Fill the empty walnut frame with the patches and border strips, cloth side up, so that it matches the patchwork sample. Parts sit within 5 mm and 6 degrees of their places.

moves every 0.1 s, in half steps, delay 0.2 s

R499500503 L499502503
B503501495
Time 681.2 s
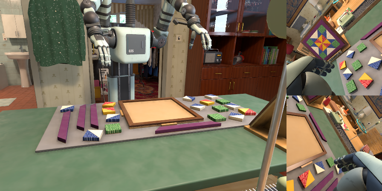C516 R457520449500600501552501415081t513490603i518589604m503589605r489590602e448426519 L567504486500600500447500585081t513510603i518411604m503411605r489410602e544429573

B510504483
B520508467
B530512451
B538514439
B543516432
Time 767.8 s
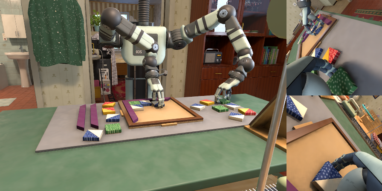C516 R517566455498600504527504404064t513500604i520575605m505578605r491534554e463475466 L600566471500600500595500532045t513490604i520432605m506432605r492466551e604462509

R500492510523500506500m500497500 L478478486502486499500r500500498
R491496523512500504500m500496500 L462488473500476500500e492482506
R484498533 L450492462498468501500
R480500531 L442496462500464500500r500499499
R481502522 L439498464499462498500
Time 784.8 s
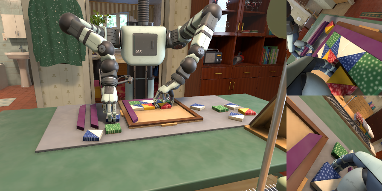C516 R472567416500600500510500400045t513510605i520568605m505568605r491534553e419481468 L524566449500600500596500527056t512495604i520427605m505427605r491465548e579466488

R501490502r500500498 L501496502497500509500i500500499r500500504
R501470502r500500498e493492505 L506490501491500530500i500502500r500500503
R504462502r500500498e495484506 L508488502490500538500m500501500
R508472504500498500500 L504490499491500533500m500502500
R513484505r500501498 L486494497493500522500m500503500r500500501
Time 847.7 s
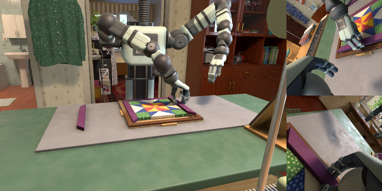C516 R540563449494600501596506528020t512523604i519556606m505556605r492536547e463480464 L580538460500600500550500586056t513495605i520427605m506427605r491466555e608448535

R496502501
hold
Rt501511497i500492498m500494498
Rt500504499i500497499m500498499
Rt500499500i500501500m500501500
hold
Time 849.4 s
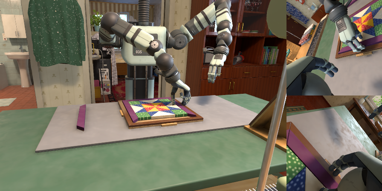C516 R540562449491600500596508528034t512516604i520563605m505563605r492534554e464479465 L580538460500600500550500586056t513495605i520427605m506427605r491466555e608448535

R479480497498500497500
R454490490498500494500
R419496478500500493500
R390500471502500492500
R378500467499500491500
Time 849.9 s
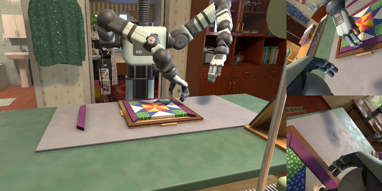C516 R534558447494600500596506528034t513516604i520563605m505562605r492534555e454477464 L580538460500600500550500586056t513495605i520427605m506427605r491466555e608449535

R375500466500500493500e395498509
R378502470499500496500
R377504468
R379502469500502500500
R377502468
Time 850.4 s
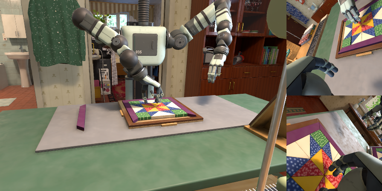C516 R503558438500600500596500527034t513516604i520563605m505562605r492534555e428475466 L580538460500600500550500586056t513495605i520427605m506427605r491466555e608449535

R377500468
R379502469
R379502469
R379502469
R379502469499502503500
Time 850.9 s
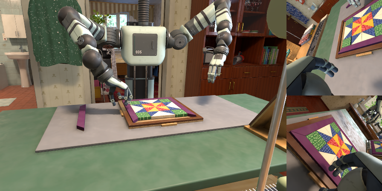C516 R471558429501600500596499526034t513516604i520563605m505562605r492534555e414474472 L580538460500600500550500586056t513495605i520427605m506427605r491466555e608449535

R383504471
R409502477
R442502486
R472502495
R490502500
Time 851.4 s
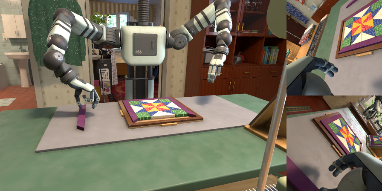C516 R443558421500600500597500525034t513516604i520563605m505562605r492534555e410476474 L579538460500600500550500586056t513495605i520427605m506427605r491466555e608449535

hold
hold
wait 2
R504502502
hold
hold
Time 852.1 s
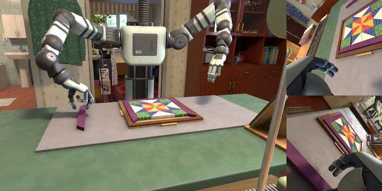C516 R441558421500600500597500525034t513516604i520563605m505562605r492534555e410476474 L579538460500600500550500586056t513495605i520427605m506427605r491466555e608449535

hold
R499512503500498500500
R498522501500496500500t500505500i500498500m500498500r500500499
R498532501t500501500i500499500m500499500r500500501
R499534503t500503500i500498500m500498500r500501500
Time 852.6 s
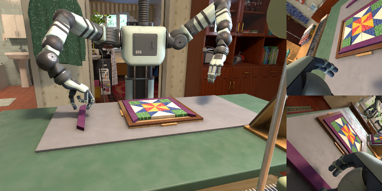C516 R441560421500600500596500526034t513516604i520563605m505562605r492534555e411478473 L579538460500600500550500586056t513495605i520427605m506427605r491466555e608449535

R499526503t500499500i500500501m501500500r500500501
R499514503
R499506503m500501500
Ri500500499
Ri500500499
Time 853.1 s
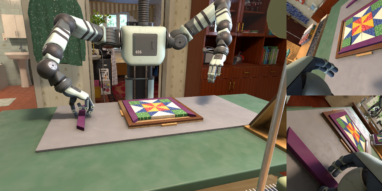C516 R441566421500600500596500527031t513518604i520562606m506561605r492534556e411481472 L579538460500600500550500586056t513495605i520427605m506427605r491466555e608449535

hold
Rt500501500i500498500m500499500
Rt500504500i500494500m500495500
Ri500494500
Rt500504500m500495500
Rt500503500i500496500m500495500
Rt500499500i500501500
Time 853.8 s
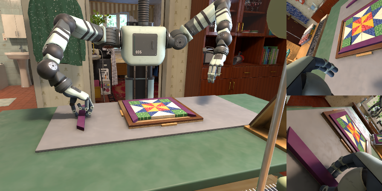C516 R441566421500600500596500527024t513521604i520557605m505557605r492534556e411481472 L580538460500600500550500586056t513495605i520427605m506427605r491466555e608449535

Rt500505499i499498499m500498499r500500499
Rt501512497i499495499m500497498r500500497
R501498502t501518495i499492498m500494497
R501482502
R504464502i499491497m500492497r500500498
R517464500500510500500r500500498e491484508
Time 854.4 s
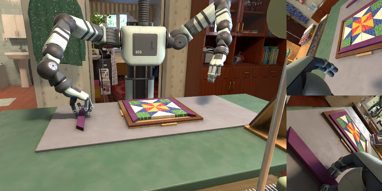C516 R441565421500600500596500527020t513523604i520556605m505556605r492534553e411480472 L579538460500600500550500586056t513495605i520427605m506427605r491466555e608449535

R539476497500522500500i499491498r500500498
R570486493500540500500i499492498r500500498
R598492491500554500500
R611494489499562498500r500500498
R614496490499564498500
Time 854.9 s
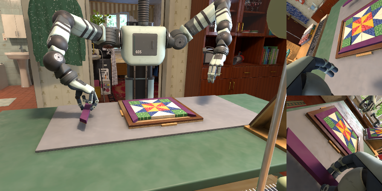C516 R452559419499600500600501506020t513522604i520555605m506555605r492534551e408478475 L579538460500600500550500586056t513495605i520427605m506427605r491466555e608449535

R614498490501566497500
R616502489501564497500t502516495r500501498
R616502489499564498500e562506467
R615500492500564500500e580504465
R615500492500564500500
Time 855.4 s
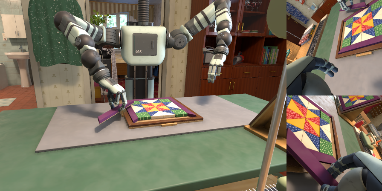C516 R482558416500600500587500450020t513523604i520555605m506555605r492534548e417479470 L579538460500600500550500586056t513495605i520427605m506427605r491466555e608449535

R614500490500564500500r500501499
R616500489499564498500
R610500491499560498500
R584500496500548500500
R555500499500532500500
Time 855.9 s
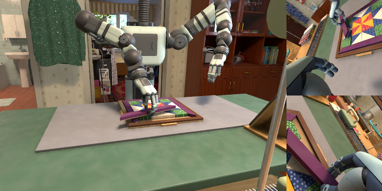C516 R512558413500600500545500411020t513523604i520555605m506555605r492536547e449479463 L580538460500600500550500586056t513495605i520427605m506427605r491466555e608449535

R524500500500516500500
hold
hold
hold
hold
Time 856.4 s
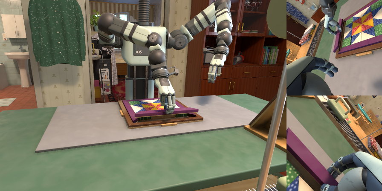C516 R523558412500600500526501404020t513523604i520555605m506555605r492536546e461481464 L580538460500600500550500586056t513495605i520427605m506427605r491466555e608449535

R498500501
R497506502497502499500
R494514502495502496500
R494520502
R494522502498500497500
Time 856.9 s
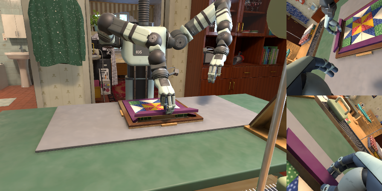C516 R523559412500600499526499403020t513523604i520555605m506555605r492536546e460482464 L580538460500600500550500586056t513495605i520427605m506427605r491466555e608449535

R497518507t503516495r500501500e493514497
R496510515e491510497
R494502516
R493502512
R496502505506500501500
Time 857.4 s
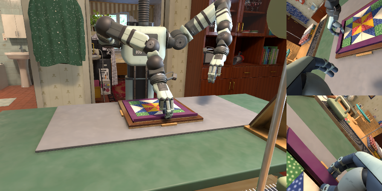C516 R522562414502600498526497403020t514523604i520555605m506555605r492536546e458484463 L580538460500600500550500586056t513495605i520427605m506427605r491466555e608448535

R498504501515500504500t502515496i499490497m499491497
R498504501515500504500
R498504504509500503500
hold
hold
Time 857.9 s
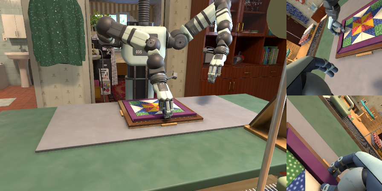C516 R522562414500600505526505403020t514523604i521556605m505556605r492537546e460484463 L580538460500600500550500586056t513495605i520427605m506427605r491466555e608449535

Rt501511497i498493498m499493498
Rt500504499i499498499m500498499
Rt500499500i501500500m501500500
Ri501500500m500501500
Rt500499500i501500500
Rt500499500i500501500m499500500
Rt500497500i499502500m500502500
Rt500495500i499505500m500505500r500499502
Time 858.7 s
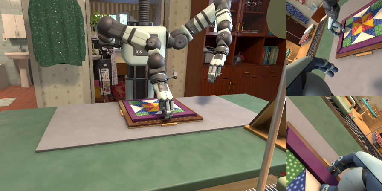C516 R522563414499600506525506403024t513522604i521558605m505558605r492537546e460484463 L580538460500600500550500586056t513495605i520427605m506427605r491466555e608449535

Rt500494500i499505499m500505499r500498505
Rt499494501i499503500m500503500r500498506
Rt499495501r500498506
R498498501m500499500r500499504
R498492501t499497500i500499500m500499500
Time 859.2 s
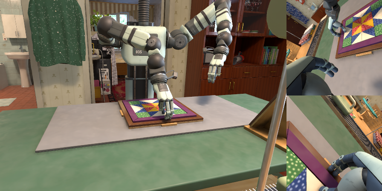C516 R522563415499600506526506404034t513517604i520563605m505564605r492534552e460484463 L580538460500600500550500586056t513495605i520427605m506427605r491466555e608449535

R498484501t500499500r500500501
R496476501t500501500r500500501
R487470502497500499500t500502500
R477464501494500499500
R459448504494500499500
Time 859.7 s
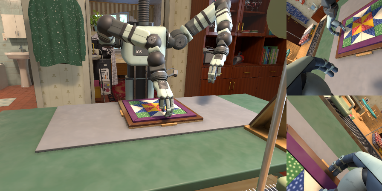C516 R521559414499600506526506404036t513514605i520563605m505563605r492534555e459481464 L580538460500600500550500586056t513495605i520427605m506427605r491466555e608449535

R445430504494500499500
R437420504494500499500
R439420503494500499500
R452438504e451470514
R468462503
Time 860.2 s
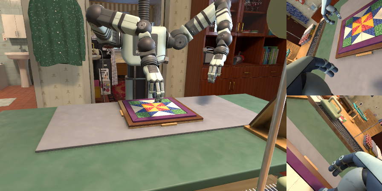C516 R509542415500600500526500403035t513515605i520563605m505563605r492534555e444469466 L580538460500600500550500586056t513495605i520427605m506427605r491466555e608449535

R482484502
R494494502
hold
hold
hold
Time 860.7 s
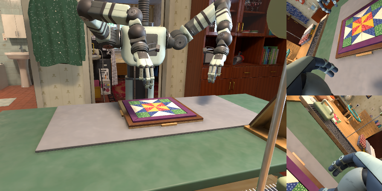C516 R503535415500600500526500403035t513515605i520563605m505563605r492534555e439466467 L580538460500600500550500586056t513495605i520427605m506427605r491466555e608449535

hold
R496504501
hold
R497502502
hold
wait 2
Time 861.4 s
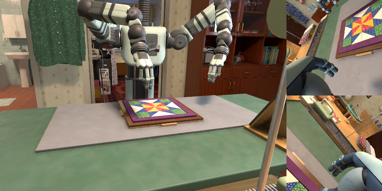C516 R503535415500600500526500403035t513515605i520563605m505563605r492534555e439467467 L580538460500600500550500586056t513495605i520427605m506427605r491466555e608449535

hold
hold
hold
hold
hold
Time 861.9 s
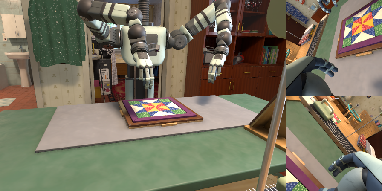C516 R503535415500600500526500403035t513515605i520563605m505563605r492534555e439467467 L580538460500600500550500586056t513495605i520427605m506427605r491466555e608449535

hold
hold
hold
hold
hold
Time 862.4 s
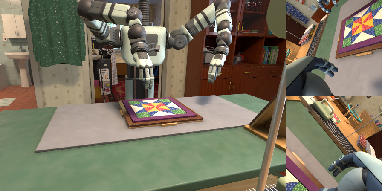C516 R503535415500600500526500403035t513515605i520563605m505563605r492534555e439467467 L580538460500600500550500586056t513495605i520427605m506427605r491466555e608449535

done
